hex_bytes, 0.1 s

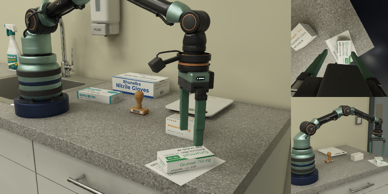R 99 243 601, 0 100 0, 20 0 -98, 80. Camera 308, 0 26 96, 100 0 0

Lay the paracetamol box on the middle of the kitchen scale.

8187167AE7F88069A5014
